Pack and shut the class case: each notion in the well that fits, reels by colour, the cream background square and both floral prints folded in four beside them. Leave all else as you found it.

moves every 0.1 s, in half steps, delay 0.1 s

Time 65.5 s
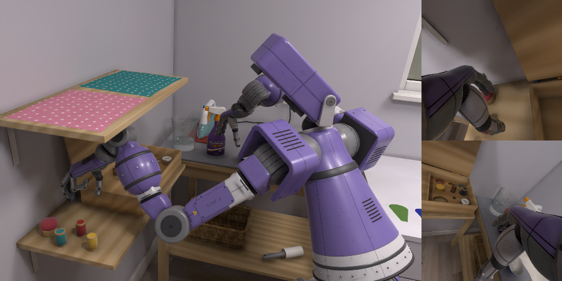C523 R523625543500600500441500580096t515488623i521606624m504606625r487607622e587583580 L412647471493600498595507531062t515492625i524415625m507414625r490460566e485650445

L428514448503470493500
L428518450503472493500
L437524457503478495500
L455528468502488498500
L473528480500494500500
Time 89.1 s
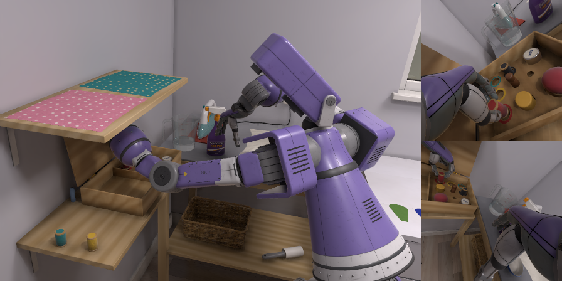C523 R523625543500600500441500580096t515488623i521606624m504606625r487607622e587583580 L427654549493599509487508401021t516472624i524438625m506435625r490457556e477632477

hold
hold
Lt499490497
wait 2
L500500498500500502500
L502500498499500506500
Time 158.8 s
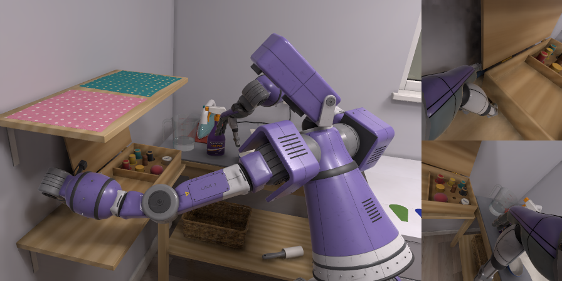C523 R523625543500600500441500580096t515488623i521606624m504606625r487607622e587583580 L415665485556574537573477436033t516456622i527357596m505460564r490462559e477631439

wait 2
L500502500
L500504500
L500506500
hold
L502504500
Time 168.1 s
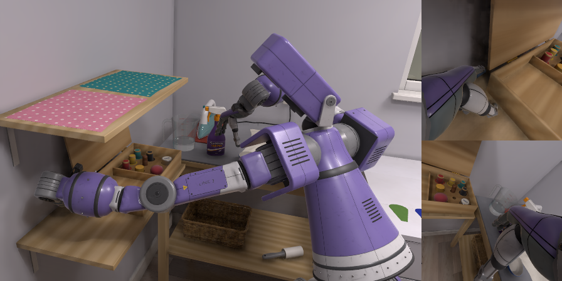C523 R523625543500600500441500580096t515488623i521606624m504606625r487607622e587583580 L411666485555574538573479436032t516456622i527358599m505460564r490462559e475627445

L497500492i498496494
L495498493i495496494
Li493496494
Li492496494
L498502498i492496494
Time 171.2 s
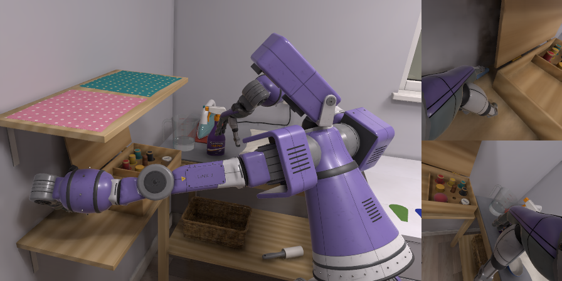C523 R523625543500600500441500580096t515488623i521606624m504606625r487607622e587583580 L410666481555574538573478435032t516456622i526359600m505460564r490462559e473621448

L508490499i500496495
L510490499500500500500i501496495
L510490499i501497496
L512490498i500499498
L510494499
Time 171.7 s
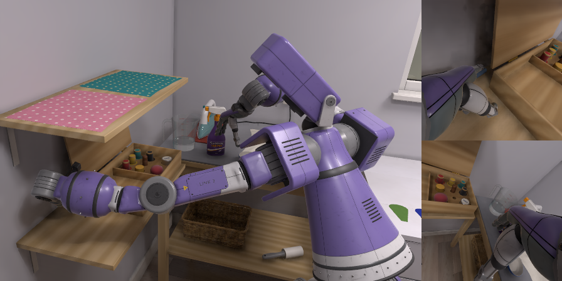C523 R523625543500600500441500580096t515488623i521606624m504606625r487607622e587583580 L412664480555575537573478436034t516456622i527354594m505460564r490462559e475627442

L508496499
L504498501i501498497
Li501497496
L502500500
hold
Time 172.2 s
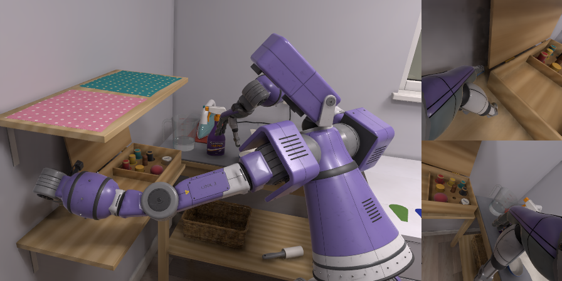C523 R523625543500600500441500580096t515488623i521606624m504606625r487607622e587583580 L414662480555574537573478436033t516456622i527356597m505460564r490462559e476629439

hold
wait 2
L503500504 B500502500
L507500507 B499504500
L510502511 B498507500
L512500512 B498509500
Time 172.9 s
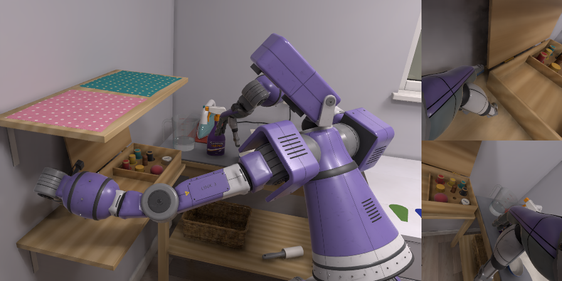C523 R522625543500600500441500580096t515488623i521606624m504606625r487607622e587583579 L414662481555574537573478436034t516456622i527355595m505460564r490462559e476630437

L515500516 B498511500
L517502520 B497513500
L519502521 B497514500
L519500521 B497514500
L520500523 B497515500
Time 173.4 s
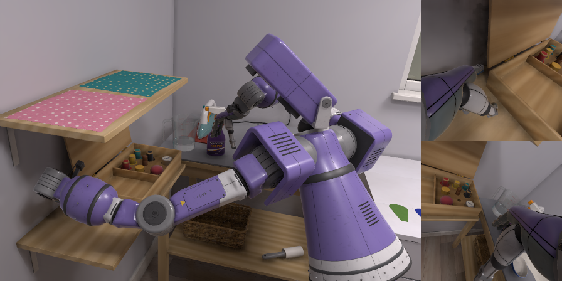C523 R518625538500600500441500580096t515488623i521606624m504606625r487607622e583583575 L414663480555575537573478436034t516456622i527355595m505460564r490462559e475634429

L522500523 B497515500
L519500521 B497515500
L519500519 B497514500
L519500519 B497513500
L515500518i500499499 B497511500
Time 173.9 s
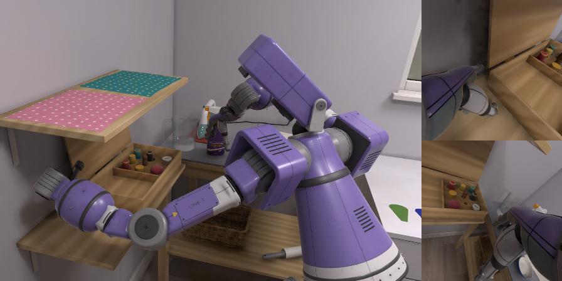C523 R513625532500600500441500580096t515488623i521606624m504606625r487607622e577583569 L414662480555574537573478436034t516456622i527355595m505460564r490462559e472638421

L513498516 B498509500
L510500511 B499507500
L507500507 B499505500
hold
Li500501501
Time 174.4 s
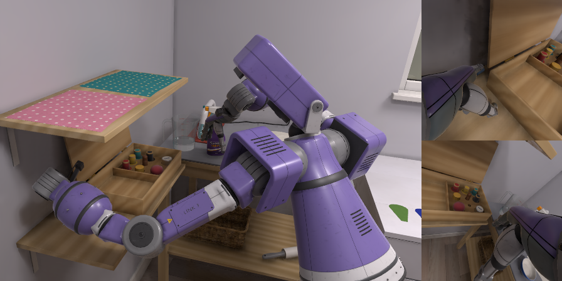C523 R510625529500600500441500580096t515488623i521606624m504606625r487607622e574583565 L414663480555574537573478436034t516456622i527354594m505460564r490462559e470640417

hold
L500500502i500501501
Li500502502
hold
Li500501501
hold
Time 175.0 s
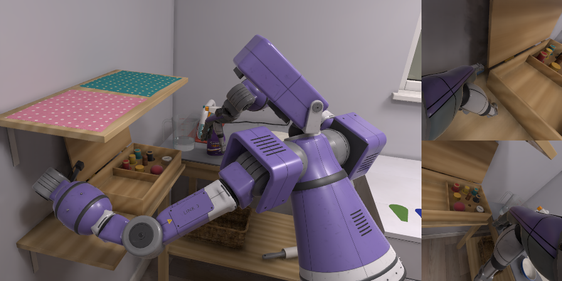C523 R510625528500600500441500580096t515488623i521606624m504606625r487607622e574583565 L414662480555574537573478436033t516456622i527357597m505460564r490462559e470640417

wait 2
L498498500498502500500
L496498501496504501500
L496496503494504499500
L497496505494506499500
L495496505492508499500
L493496505490508499500
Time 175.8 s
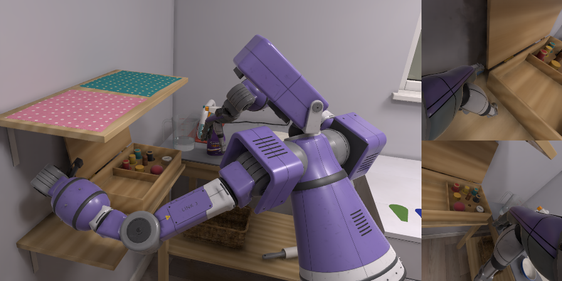C523 R510625528500600500441500580096t515488623i521606624m504606625r487607622e574583565 L414662481557575533571475434033t516456622i527357597m505460564r490462559e468638419

L493496505490508499500
L493496505492508499500
L493498507492508499500
L493500509494506499500
L496500511
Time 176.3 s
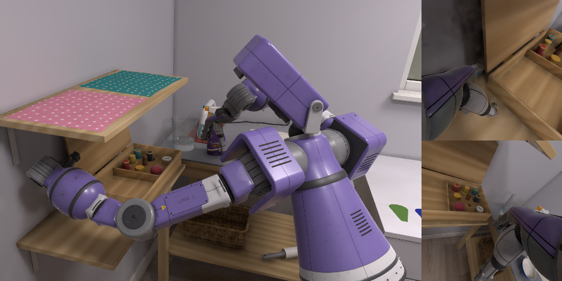C523 R510625528500600500441500580096t515488623i521606624m504606625r487607622e574583565 L412661482560577522566469431033t516456622i527357597m505460564r490462559e464633426

L499502510
L502502512
L502504512
L501504510
L501504508
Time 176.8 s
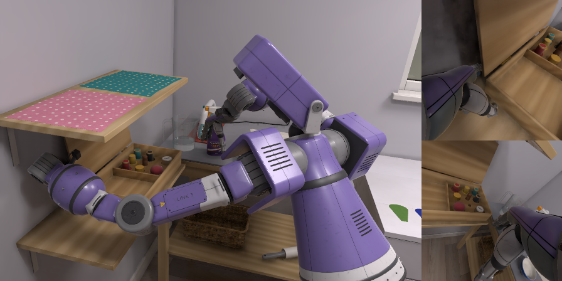C523 R510625528500600500441500580096t515488623i521606624m504606625r487607622e574583565 L412661485560577520565468431033t516456622i527357597m505460564r490462559e463633429

hold
L500502502
hold
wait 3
L498502502
L499506504
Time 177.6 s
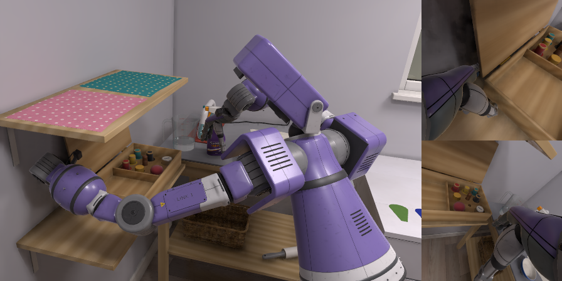C523 R510625528500600500441500580096t515488623i521606624m504606625r487607622e574583565 L412662486560577520565468431033t516456622i527357597m505460564r490462559e464634430

L499508504
L498508502
L498508500
L500510500
L500510500
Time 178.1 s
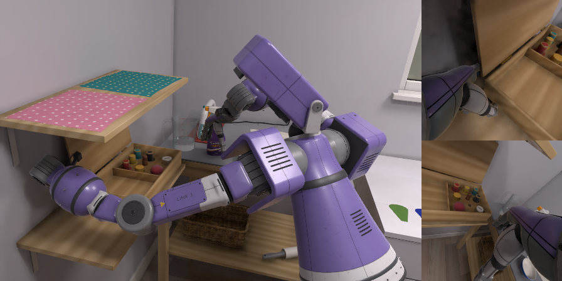C523 R510625528500600500441500580096t515488623i521606624m504606625r487607622e574583565 L411664486560577520565468431033t516456622i527357597m505460564r490462559e463634431

L500506500
hold
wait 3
L499502496
L499502494
L499502490
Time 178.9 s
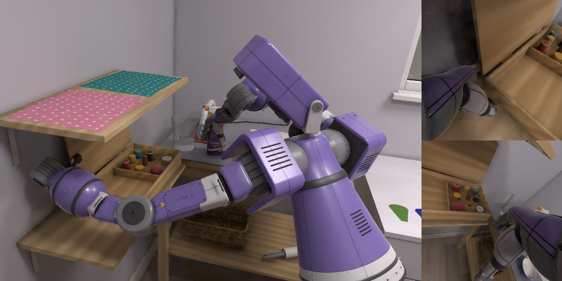C523 R510625528500600500441500580096t515488623i521606624m504606625r487607622e574583565 L411666486560577520565468431033t516456622i527357597m505460564r490462559e464634430

L500502488
L500502488
L498502488
L498502488
L498502488
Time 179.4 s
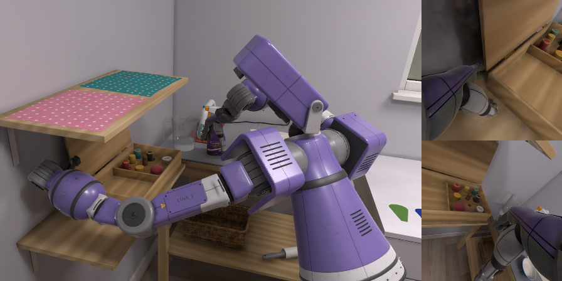C523 R510625528500600500441500580096t515488623i521606624m504606625r487607622e574583565 L411666483560577520565468431033t516456622i527357597m505460564r490462559e464634429

L498500488
L498500488500500498500
L498500488
L498500488500498500500
L498500488
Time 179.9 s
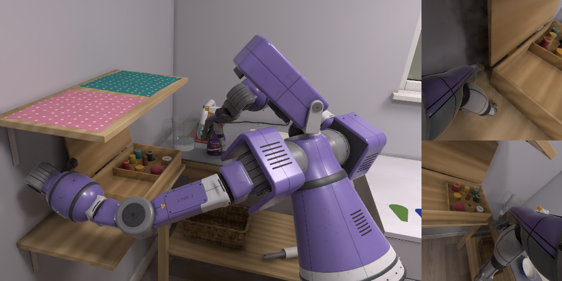C523 R510625528500600500441500580096t515488623i521606624m504606625r487607622e574583565 L411666480561577520564467431033t516456622i527357597m505460564r490462559e464634428

L496500488
L496500488498498500500
L497498490
L499498490500498500500
L499500492500498500500
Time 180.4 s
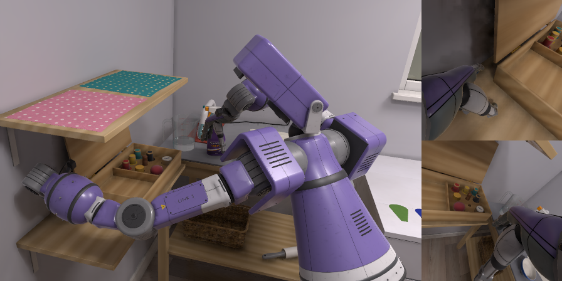C523 R510625528500600500441500580096t515488623i521606624m504606625r487607622e574583565 L410666477560577521566467432033t516456622i527357597m505460564r490462559e464633426

hold
hold
L502500500i499500500
hold
L499500496500498500500
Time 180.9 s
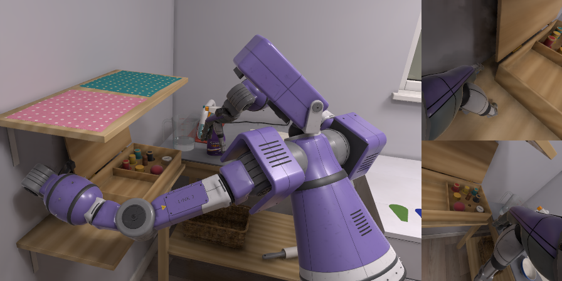C523 R510625529500600500441500580096t515488623i521606624m504606625r487607622e574583565 L410666476560577521566467433033t516456622i527357597m505460564r490462559e465633425

L499500492498496502500
L501500490
L500500488499496504500
L498500488497496505500
L498500488496496503500
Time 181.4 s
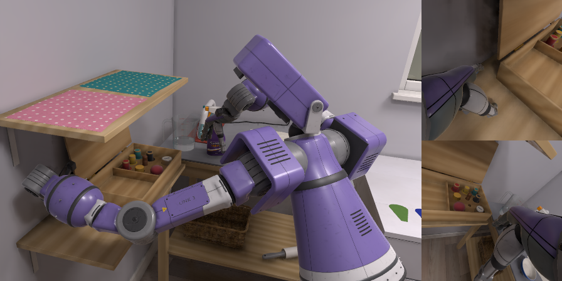C523 R510625528500600500441500580096t515488623i521606624m504606625r487607622e574583565 L410666474558579522569468435033t516456622i526357597m505460564r490462559e466634422

L498502488498496502500
L500502488499494504500
L500502488497494505500
L500500488497496505500
L499500490496496503500
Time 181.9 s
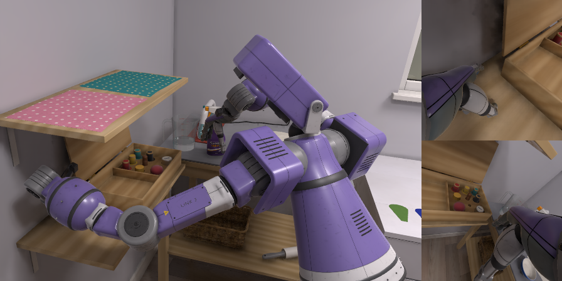C523 R510625528500600500441500580096t515488623i521606624m504606625r487607622e574583565 L409667471554581522573469439033t516456622i526357597m505460564r490462559e467634417

L499502490496496503500
L498502488497496505500
L500500488497496505500
L501500490497496505500e505492481
L499500490497496505500
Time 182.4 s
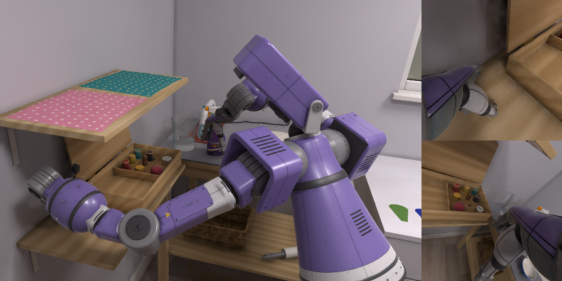C523 R510625528500600500441500580096t515488623i521606624m504606625r487607622e574583565 L409667468550584522576470442033t516456622i526357597m505460564r490462559e469634413

L500500488497496505500
L500502488497494505500
L501500490497496505500
L501500490497496505500
L501500490495496505500
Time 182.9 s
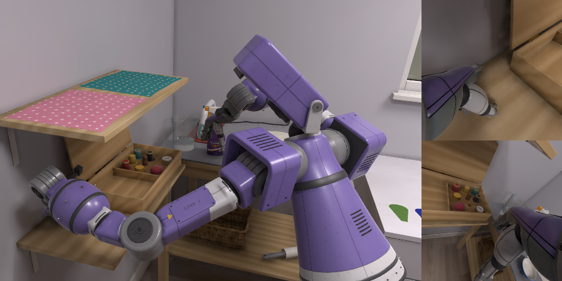C523 R510625528500600500441500580096t515488623i521606624m504606625r487607622e574583565 L409667465545587521580471447033t516456622i526357597m505460564r490462559e471633409

L501500490495496505500
L501500490496496503500
L501502492496498503500
hold
hold
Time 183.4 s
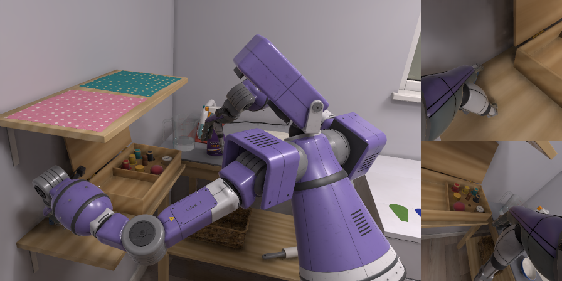C523 R510625528500600500441500580096t515488623i521606624m504606625r487607622e574583565 L409667462541589519582472450033t516456622i526357597m505460564r490462559e472633406

L504480499
L508460501
L508450501
L508456501
L506470501
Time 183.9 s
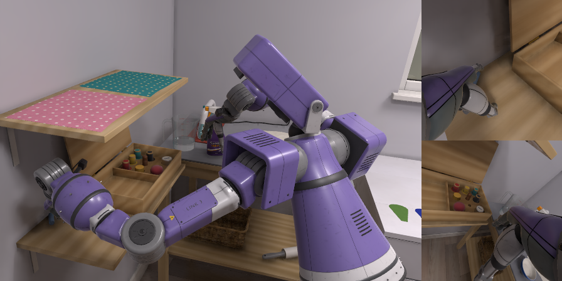C523 R510625528500600500441500580096t515488623i521606624m504606625r487607622e574583565 L410661462541589519582472450033t516456622i526357597m505460564r490462559e472631405

hold
hold
hold
L498498500502496500500t500536503i491534524m501497510r500498507
L496496503504492501500t500530503i489558529
L494494503505488503500i491553522
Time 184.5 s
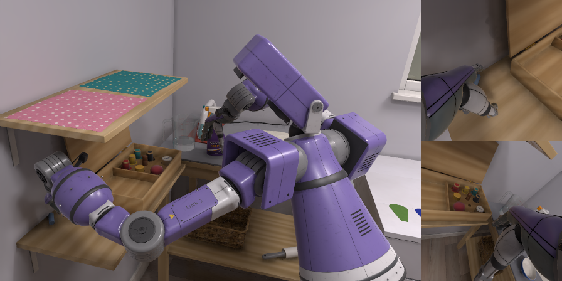C523 R510625528500600500441500580096t515488623i521606624m504606625r487607622e574583565 L411657463541589519583473451036t515462623i524362603m506459566r490462560e472630405

L494494503505484503500t500509499i497532507
L492492501507480503500i499515501
L492490501509478505500t500501500i500513500
L492492503509478505500t499497500i500512500
L490494503509476505500t499492500i500512500
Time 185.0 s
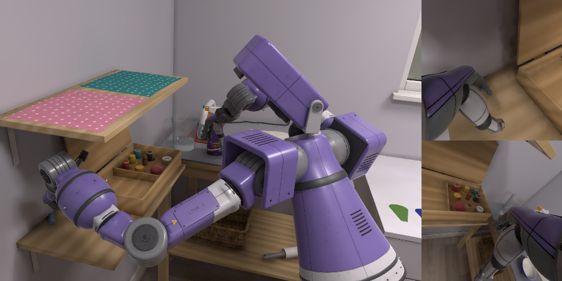C523 R510625528500600500441500580096t515488623i521606624m504606625r487607622e574583565 L409655463534589530590478463034t516488624i515421626m506457574r490460566e474634404

L490496503507476505500t500490500i500505500
L490496501507478505500t500489500i500505500
L488496502507478507500t500498499i500505499
L488498502507476507500t501488497i502517496m500500498r500499498
L490500501507476505500t500497500i500501500m500500501r500500501
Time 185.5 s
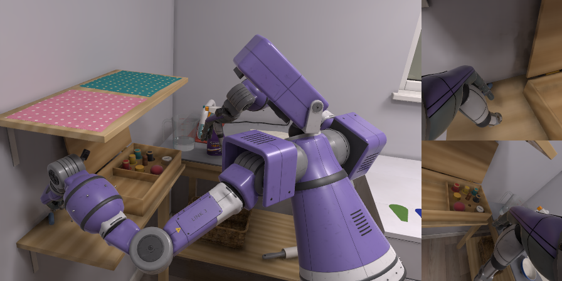C523 R510625528500600500441500580096t515488623i521606624m504606625r487607622e574583565 L405653465522588543597485482017t515476624i515433625m506457574r490460566e477639403

L492502499507478505500t501492499i501505499m500499500r500500499
L492504499507478507500t500502502i499491502m500500501r500500501
L490502499505476507500t499502501
L488504498505476505500t499503501r500500501
L490504498505478505500
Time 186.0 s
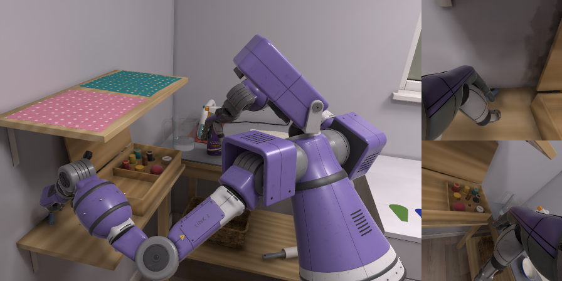C523 R510625528500600500441500580096t515488623i521606624m504606625r487607622e574583565 L402653465506586551600491503011t516472624i516435625m506456574r490460565e480644403

L490504498507476507500
L490504498507476507500
L490506498505476507500
L488506498505478507500
L486508498505478507500
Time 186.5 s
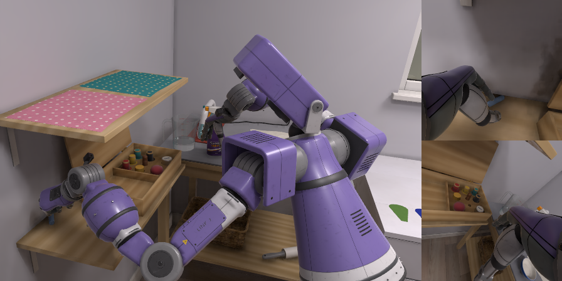C523 R510625528500600500441500580096t515488623i521606624m504606625r487607622e574583565 L398654464490583555597496524013t515473625i515433625m506457574r490460566e483649405

L484512498505476505500e505510505
L480516499505478505500
L478522499505482505500
L480524501503488504500
L486524504
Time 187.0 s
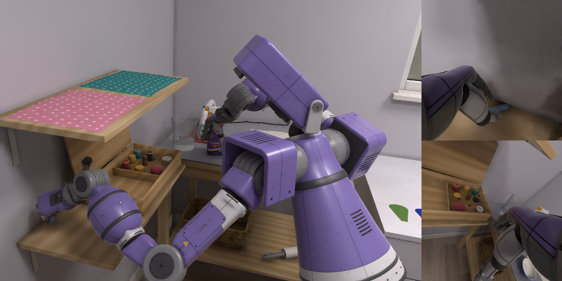C523 R510625528500600500441500580096t515488623i521606624m504606625r487607622e574583565 L393658464475579556591499542013t515473625i515433625m506457574r490460566e484652407

L492520503
L496514501
L498506500
hold
hold
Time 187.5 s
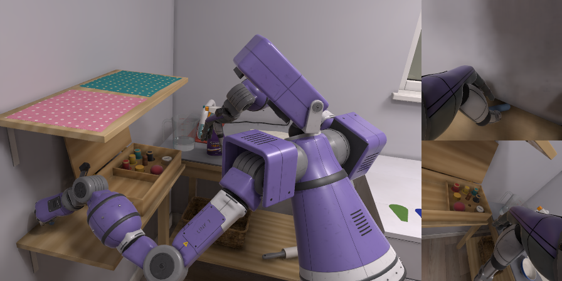C523 R510625528500600500441500580096t515488623i521606624m504606625r487607622e574583565 L391662464473579555590500544013t515473625i515433625m506457574r490460566e484654409

hold
L498504498
L498506498
L498508498
L500508498
L500508498
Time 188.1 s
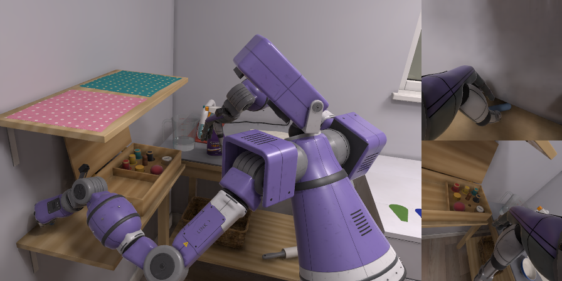C523 R510625528500600500441500580096t515488623i521606624m504606625r487607622e574583565 L390664464473579555590500544013t515473625i515433625m506457574r490460566e484654409

L498506500
L498506500
L500506500
L500508498
L498508500
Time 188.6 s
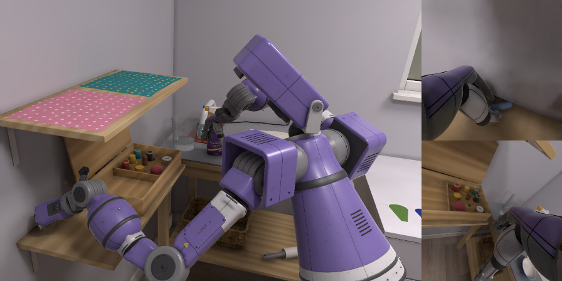C523 R510625528500600500441500580096t515488623i521606624m504606625r487607622e574583565 L390665464473579555590500544013t515473625i515433625m506457574r490460566e485655409

L500508500
hold
L500504500
hold
hold
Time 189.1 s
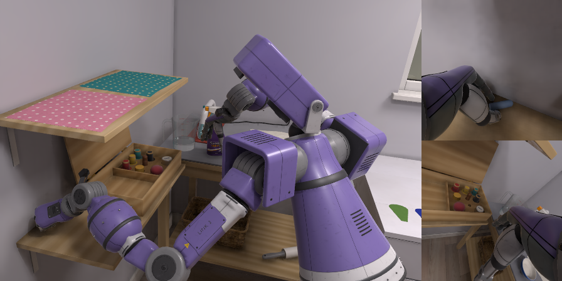C523 R510625528500600500441500580096t515488623i521606624m504606625r487607622e574583565 L390667464473579555590500544013t515473625i515433625m506457574r490460566e485655409

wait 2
L500502502
L498502502
L498502502
L498502502500502500500
L500500500500500500500
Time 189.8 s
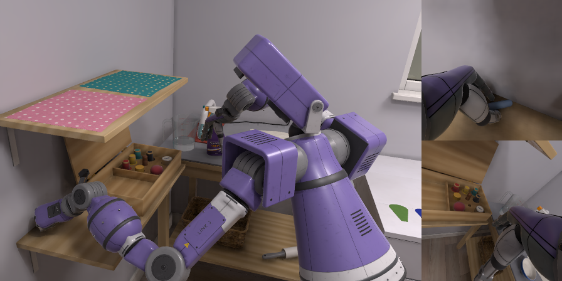C523 R510625528500600500441500580096t515488623i521606624m504606625r487607622e574583565 L390667464473579555590500544013t515473625i515433625m506457574r490460566e485655409

hold
L500500500500500500500
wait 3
Lt500499500i500501500
Lt500494500i500505500
hold
Lt500495500i500505500
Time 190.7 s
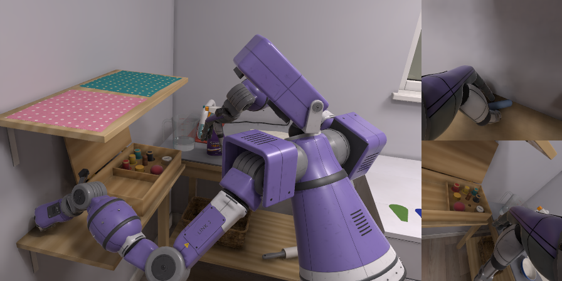C523 R510625528500600500441500580096t515488623i521606624m504606625r487607622e574583565 L390667464473579556590500544011t515472625i515434626m506457574r490460566e485655409

Lt500495500i501506500
Lt500495500
Lt500499500i500503500
Lt500495498i500505498m500500499r500500499
Lt500493497i501508497m500500497r500500497
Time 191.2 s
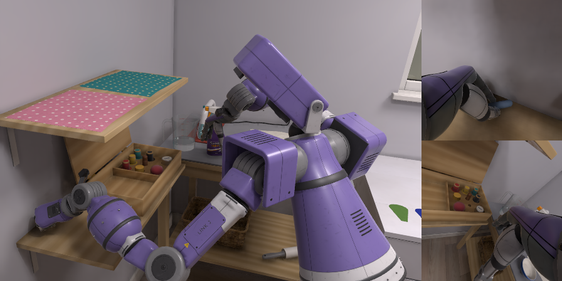C523 R510625528500600500441500580096t515488623i521606624m504606625r487607622e574583565 L390667464473579556590500544003t515466625i516440626m506457574r490460566e485655409

hold
Lt500491498i501508498m500500497r500500497
Lt501491498m500500497r500500497
L504498497m500500497
L507494495m500500497r500500497
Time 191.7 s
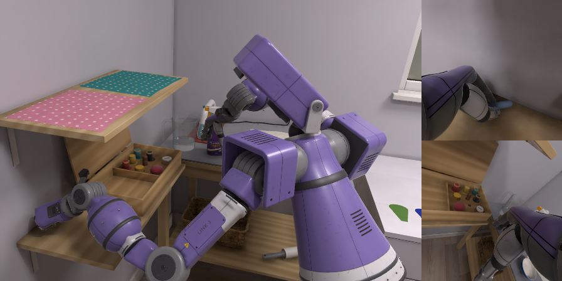C523 R510625528500600500441500580096t515488623i521606624m504606625r487607622e574583565 L390667464473579556590500544002t515466625i516441626m506456570r490460562e485655409

L515490494500502500500
L523488493500506500500m500500497r500499498
L525492492500514500500
L521496493500524500500
L515496494500528500500m500499498r500499499
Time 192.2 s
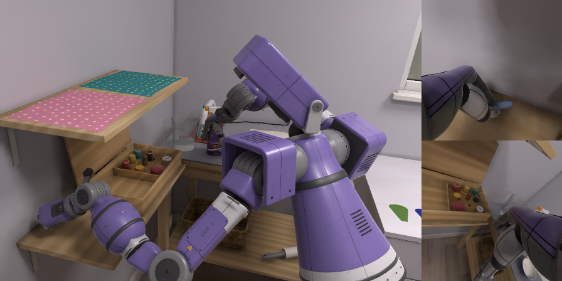C523 R510625528500600500441500580096t515488623i521606624m504606625r487607622e574583565 L394665463476579557592500539002t515466625i516441626m507456566r490459559e488656406

L511496494500530500500
L510498497500530500500
L507498495500530500500
L507496495502530500500
L508498497502530500500
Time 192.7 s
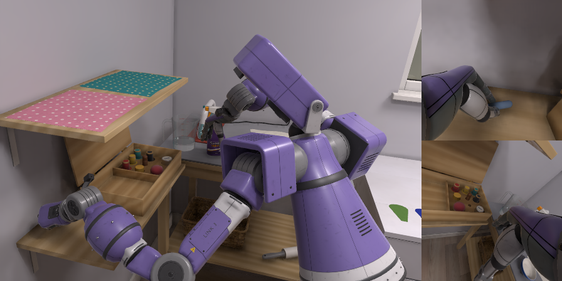C523 R510625528500600500441500580096t515488623i521606624m504606625r487607622e574583565 L398664462492579561599500513003t515466625i516441626m507455564r490458558e489652401

L508500497500530500500
L508498497500530500500
L510498497500530500500
L510500497500530500500
L512500496500530500500
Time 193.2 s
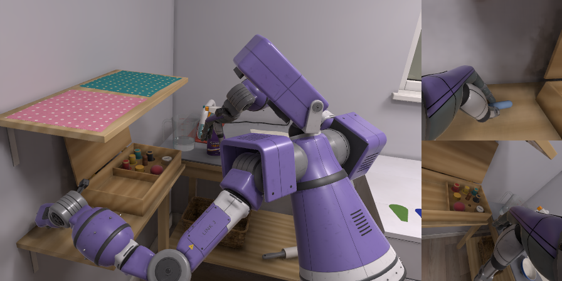C523 R510625528500600500441500580096t515488623i521606624m504606625r487607622e574583565 L401664461509579561599500485002t515466625i516441626m507455564r490458558e487649399

L514500498500530500500
L516500498500530500500
L516500496500530500500
L516500496500530500500
L516502496500530500500
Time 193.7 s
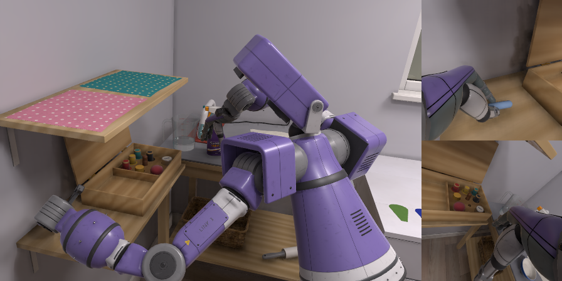C523 R510625528500600500441500580096t515488623i521606624m504606625r487607622e574583565 L405664460525579557591501459002t515466624i516441626m507455564r490458558e484646400

L516502496500530500500
L516502498500530500500
L516502498500530500500
L516502498500530500500
L518504495500530500500
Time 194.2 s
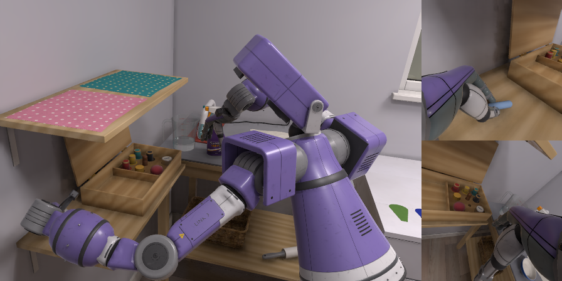C523 R510625528500600500441500580096t515488623i521606624m504606625r487607622e574583565 L410664458540579547576501435002t515466624i516441626m507455564r490458558e479642403

L518504495498530500500
L516504496498528498500
L512502496500522498500
L510502497500516500500
L506502497500510500500
